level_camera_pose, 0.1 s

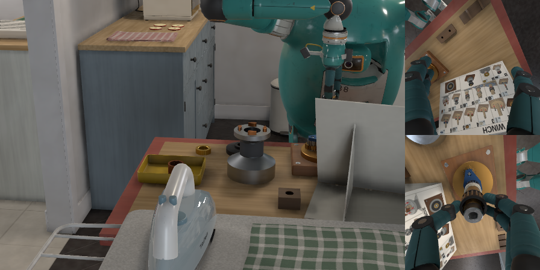R 327 424 1383, 0 100 0, 32 0 95, 34, tips 0 -26 145, 12 25 146, -12 25 146. L 629 307 1325, 0 100 0, 70 0 -72, 126, tips 0 75 145, 12 -74 147, -12 -74 147. Camera 610, 0 35 94, 100 0 0
R582606596500600500532500595034t500500500i500500500m500500500 L657577581500600500570500428126t500500500i500500500m500500500

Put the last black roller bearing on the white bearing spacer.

R582607596500600500532500595019t500513496i500490497m500490497
